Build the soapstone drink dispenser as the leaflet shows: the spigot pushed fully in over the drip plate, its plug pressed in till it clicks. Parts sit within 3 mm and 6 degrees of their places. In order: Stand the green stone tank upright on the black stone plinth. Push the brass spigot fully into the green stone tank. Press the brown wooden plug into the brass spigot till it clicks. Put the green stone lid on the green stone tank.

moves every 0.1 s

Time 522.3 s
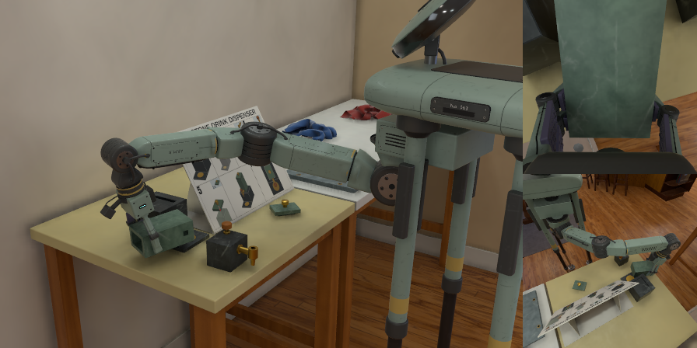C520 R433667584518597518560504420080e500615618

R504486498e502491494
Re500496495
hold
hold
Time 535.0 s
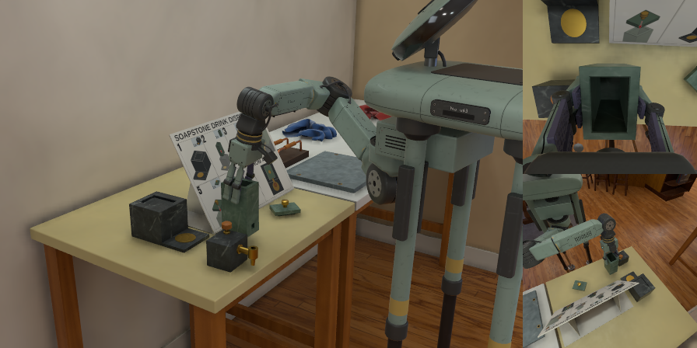C520 R488646611482598510553501585057e554598677

hold
R499487500
R498477499
R494467497
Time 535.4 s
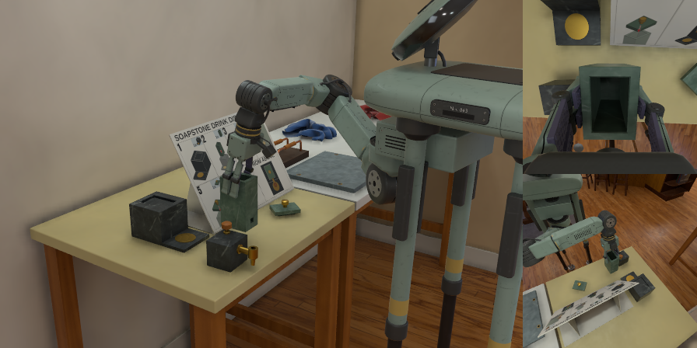C520 R488640611483598510553501585057e553596676

R489460496
R482456494e480494487
R476457494e474496484
R469464494
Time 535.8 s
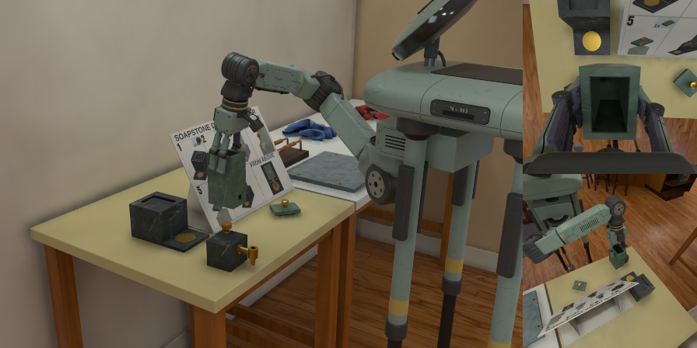C520 R478623609483598510553501585057e545592669

R463469495
R458474498
R456481502
R453488508
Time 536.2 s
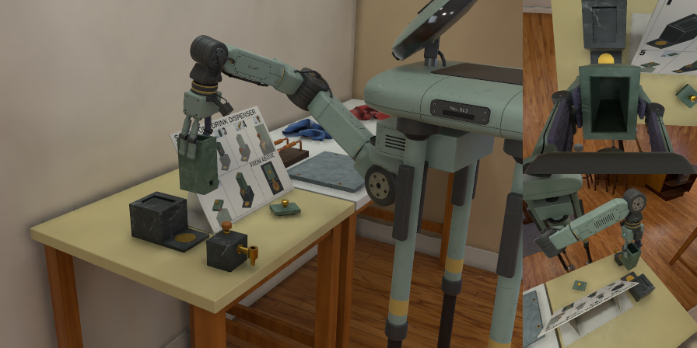C520 R459614609483598510553500585057e535588658

R453495513
R457502518
R460508522
R465513523
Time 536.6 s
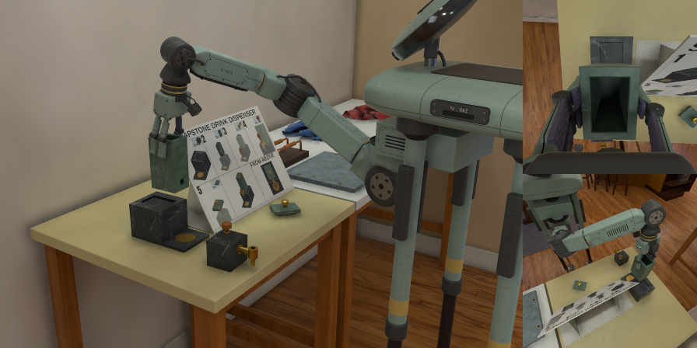C520 R442616615483598510553501585057e525591651

R469517523
R480517517
R491512509
R497504503500500501500
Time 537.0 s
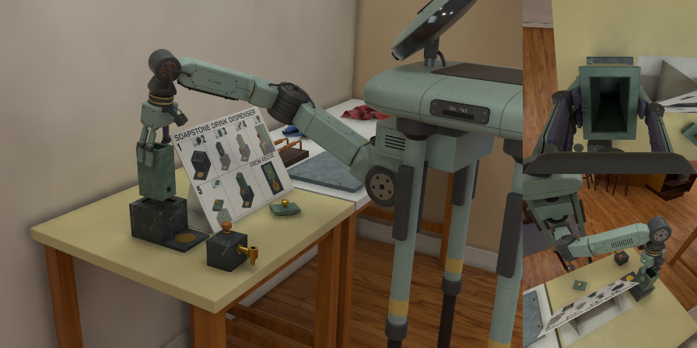C520 R432625623482598510553501585057e521596650

hold
hold
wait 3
R502495500
hold
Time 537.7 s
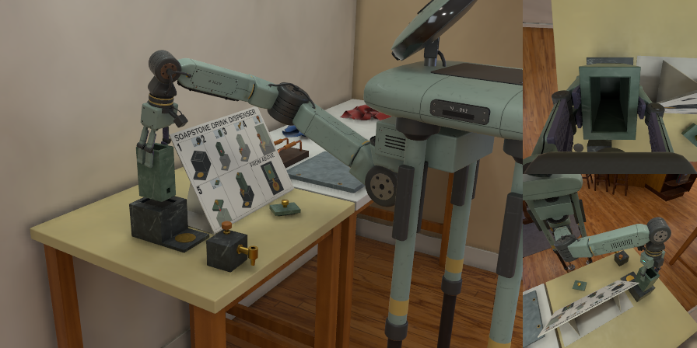C520 R432625623482598510553501585057e521596650

hold
hold
R501499499
R502502499
R502504499
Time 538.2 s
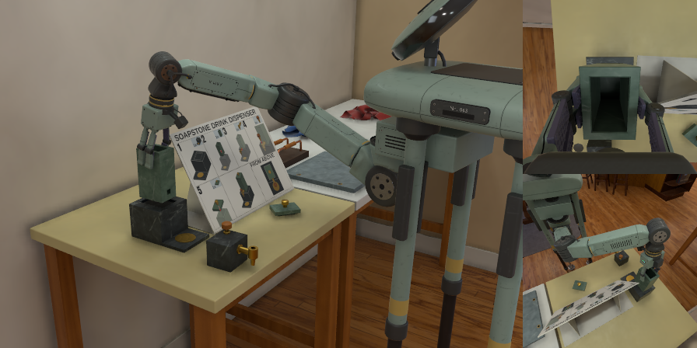C520 R432626623482598510553501585057e522597651

R501503499
R501502499
R501502499
R501502499
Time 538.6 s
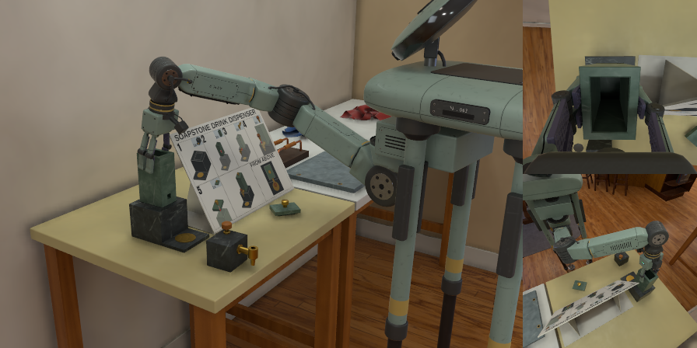C520 R432629623482598510553501585057e522598652

R502501499
hold
R501496500
hold
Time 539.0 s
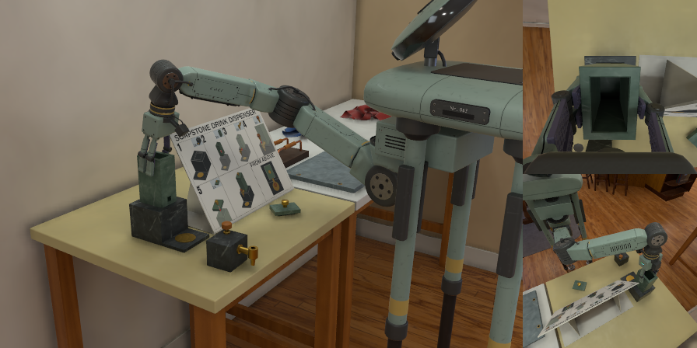C520 R432631622481598510553501585057e522599653

hold
R501499500500499500522
hold
R501500500
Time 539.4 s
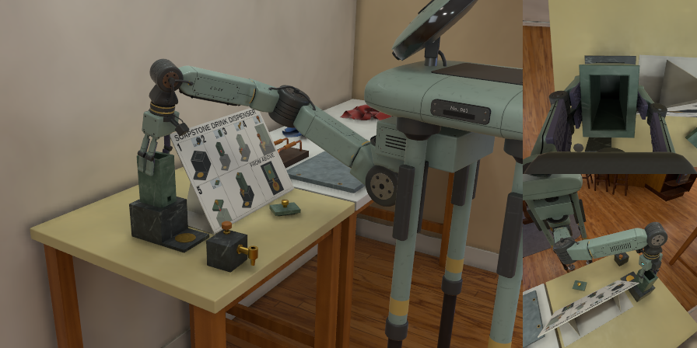C520 R432631622481598510552501585062e522599653

hold
hold
hold
hold
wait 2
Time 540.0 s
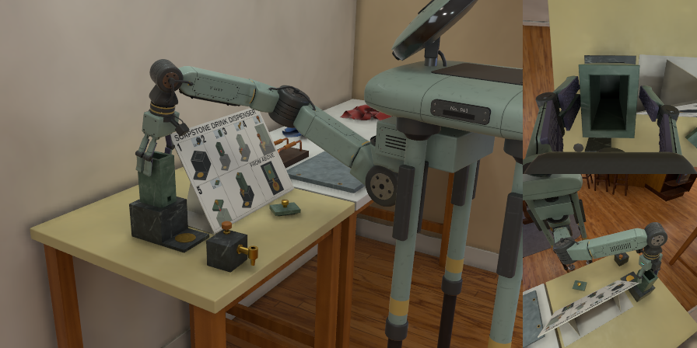C520 R433631622482598510552501585080e522599653

hold
R499501500
hold
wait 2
R502491499
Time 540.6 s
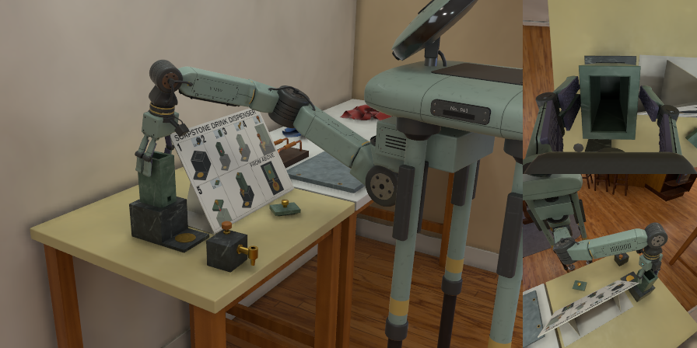C520 R432631622482598510552501585080e522599653

R506481497
R513472491501500501500
R520469485
R530479478501500501500
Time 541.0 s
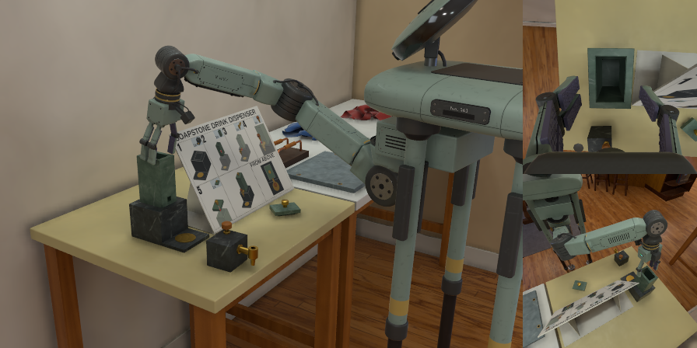C520 R438620619480598511552501585080e524593652

R537497473501499501500
R539509471
R538514471500500500468
R538517470501500500500
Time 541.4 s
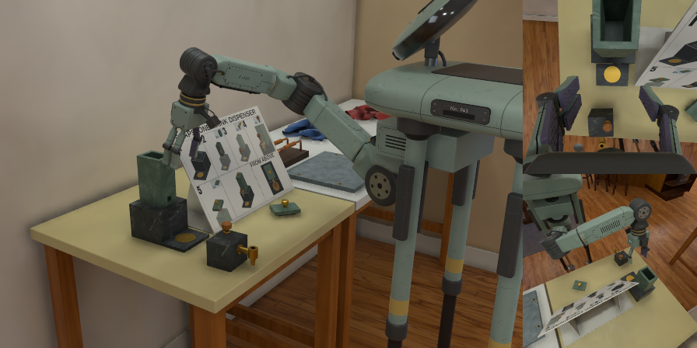C520 R455622606478597512551501586078e531591657

R538517471500499500500
R538518471500499501500
R538520471e497509504
R537521470500500500500e489516502
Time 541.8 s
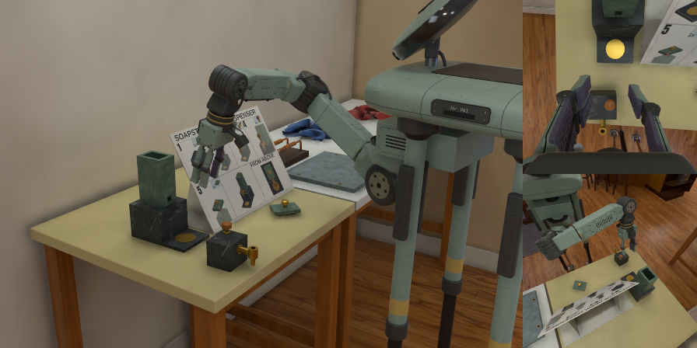C520 R472630594476596513551501586047e534592660

R536522471500500500500e490511499
R536522473500499500500
R537524473500499500500
R535525474501500500500
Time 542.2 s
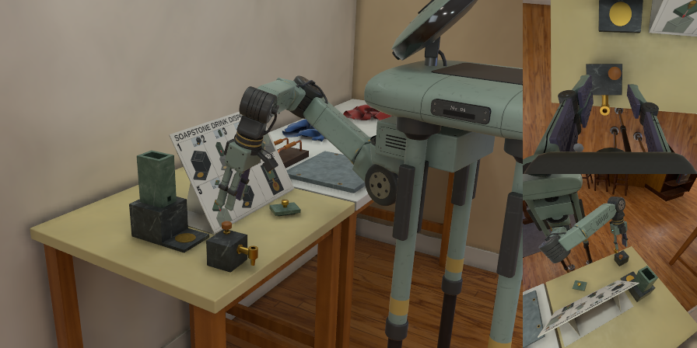C520 R486638583474596514550501587048e531594659

R534527474e484506488
R532530475500499500500e476518487
R525532479500499501500e479514486
R513528488
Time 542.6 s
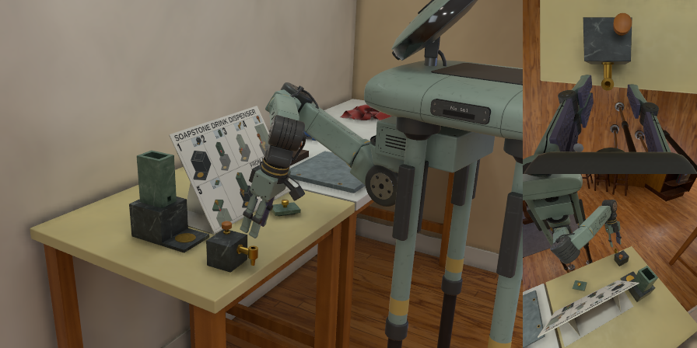C520 R502653572473595515549500587048e522598653

R503521497
R499512500
hold
hold
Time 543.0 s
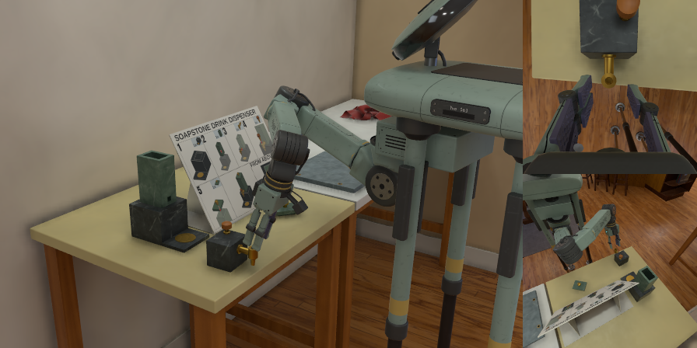C520 R502659571473595515549500587048e521599652

hold
R498503500
R496508501
R494514501
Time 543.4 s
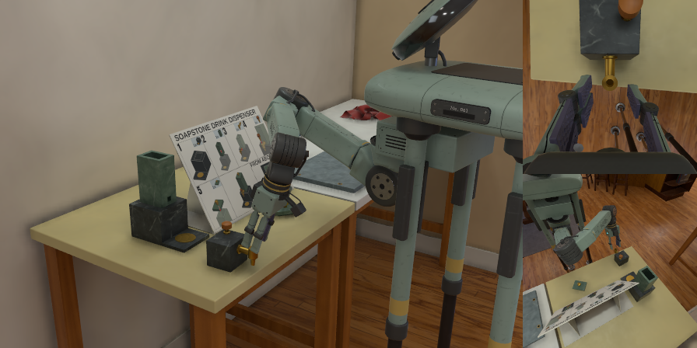C520 R501661571473595515549500587048e521600652

R493518502
R493519503
R494518504
R496513503
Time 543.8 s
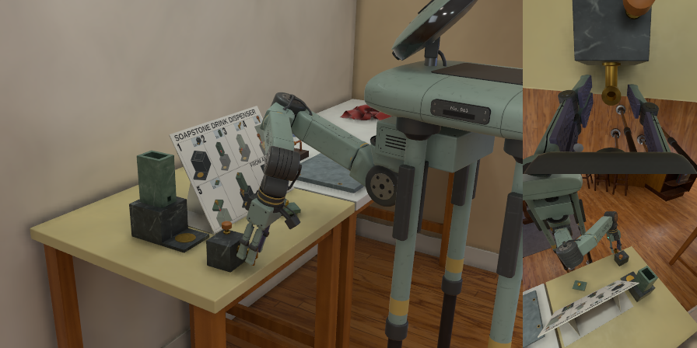C520 R498669572473595515549500587048e520604653

R498508502
R499504501
R500501500
hold
R500500500501500500465
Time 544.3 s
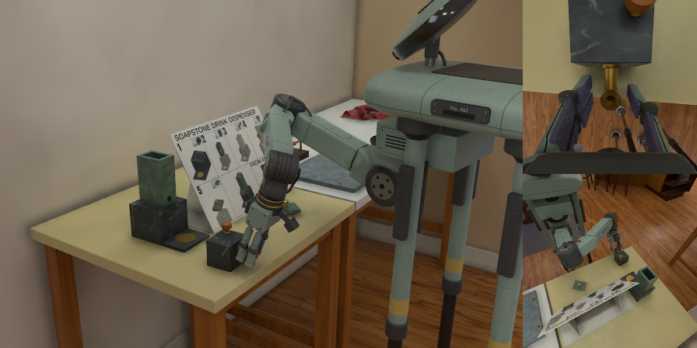C520 R498671573473595515549501587048e519605653

hold
R500500500500500500500
hold
hold
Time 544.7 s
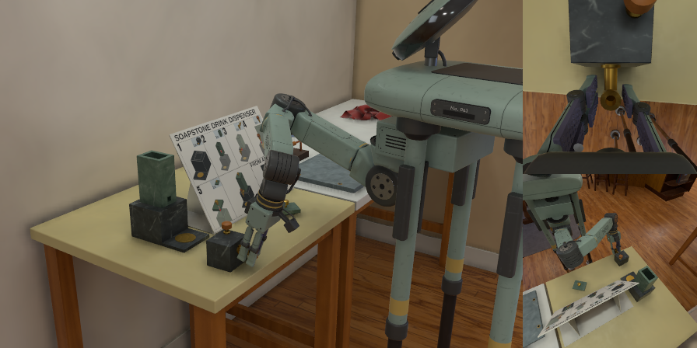C520 R498671573473595515549500587029e519605653

hold
hold
hold
hold
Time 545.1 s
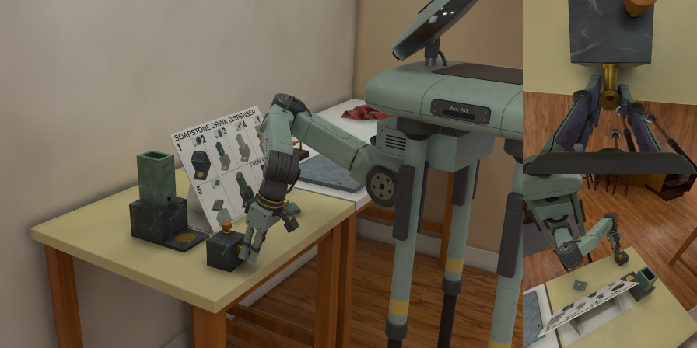C520 R498671573473595515549500587023e519605653

hold
hold
hold
R504500497
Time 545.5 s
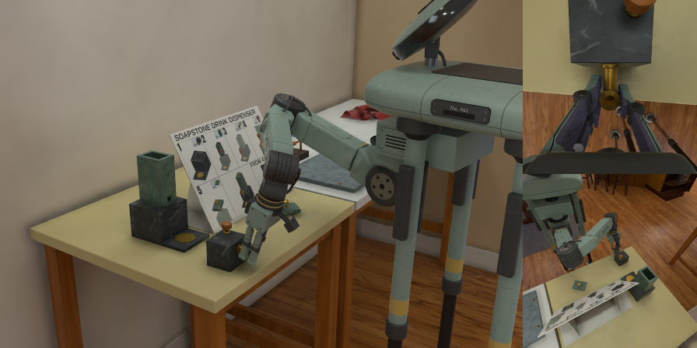C520 R498671573473595515550500587023e519605653

R509499494
R514500492
R516500491
R516499490
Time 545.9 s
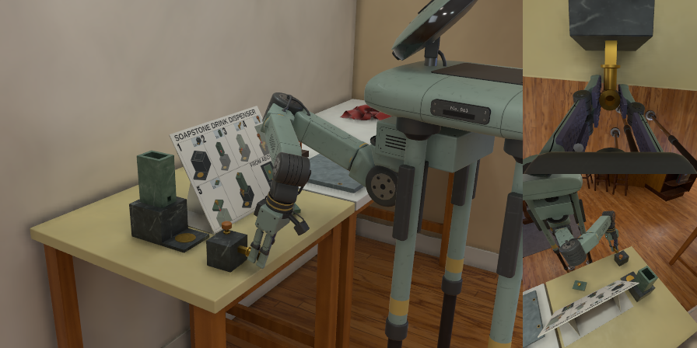C520 R503671569473595515549500587023e518603650

R514499492
R508500496
R502500499
hold
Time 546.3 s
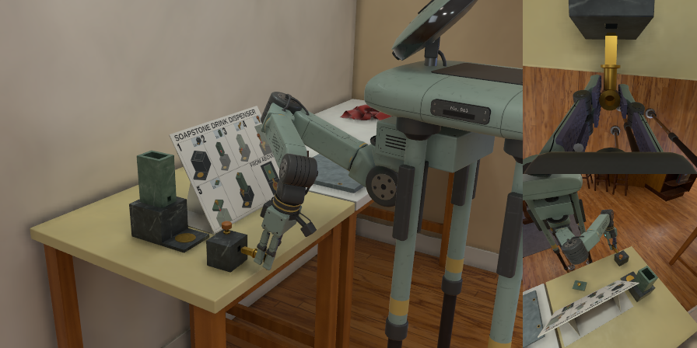C520 R507671567473595515549500587023e516602647

hold
R503491499
R504482498
R501470502500500500500
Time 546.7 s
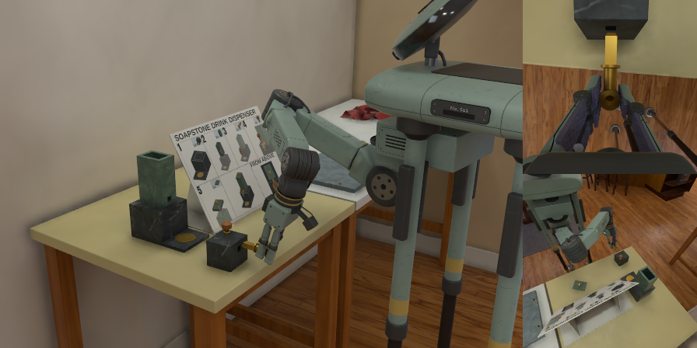C520 R508666567473595515549500587023e517601647

R495461507e511492510
R487457513
R480460518500501499500
R474467523
